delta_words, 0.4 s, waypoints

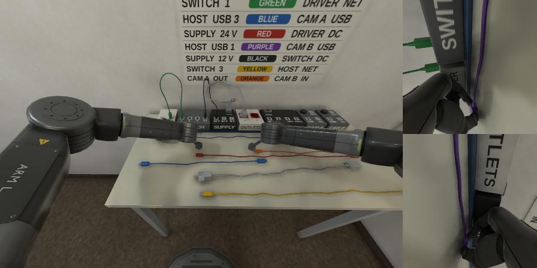R 392 453 440, 81 59 0, 0 0 100, 3, tips 15 34 124, 16 61 126, 6 44 71, -10 41 63, -21 40 57. L -199 454 442, -81 59 -1, 2 0 -100, 4, tips 15 -34 123, 15 -62 125, 6 -45 62, -10 -42 56, -22 -41 51. Base. Head 0 35. Camera 465, 0 70 71, 100 0 0

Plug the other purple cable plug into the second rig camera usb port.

R up 4 near 1 tipaway 0 close 3t502513496i502486496m500500496r500500496l500500497 L right 1 up 6 near 1 tipaway 0 close 4t501491497i501510497m500500500r500498499l500499499 B500500500
